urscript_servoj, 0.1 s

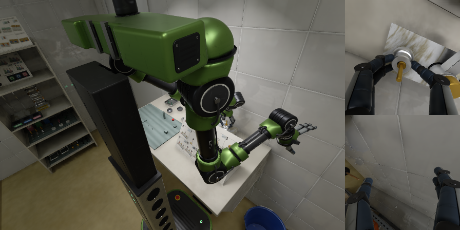R joints 24 -1 120 -6 -99 -5, 539 -437 294, 78 -37 -50, 51 -9 86, 126, tips 0 -75 146, 12 74 147, -12 74 147. L joints -28 41 36 -25 -101 -46, 596 -11 104, 2 -9 -100, -27 96 -9, 33, tips 0 25 145, 12 -25 147, -12 -25 146. Torso joints 770. Base. Camera -224 -472 939, 48 63 -61, 73 -67 -12
servoj([0.4114, -0.0247, 2.1001, -0.0998, -1.7253, -0.0928]) # right
rq_move(0) # right
set_thumb([0.000, -0.075, 0.146]) # right
set_index([0.012, 0.074, 0.147]) # right
set_middle([-0.012, 0.074, 0.147]) # right
servoj([-0.4854, 0.7097, 0.6240, -0.4309, -1.7639, -0.7981]) # left
rq_move(187) # left
set_thumb([0.000, 0.025, 0.145]) # left
set_index([0.012, -0.025, 0.147]) # left
set_middle([-0.012, -0.025, 0.146]) # left
set_torso([0.770])
set_base([0.000, 0.000, 0.0000])

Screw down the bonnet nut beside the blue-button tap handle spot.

servoj([-0.5088, 0.5873, 0.8404, -0.5887, -1.5792, -1.3031]) # left
rq_move(218) # left
set_thumb([0.000, 0.010, 0.140]) # left
set_index([0.012, -0.013, 0.143]) # left
set_middle([-0.012, -0.015, 0.143]) # left
set_base([0.000, 0.000, -0.0003])
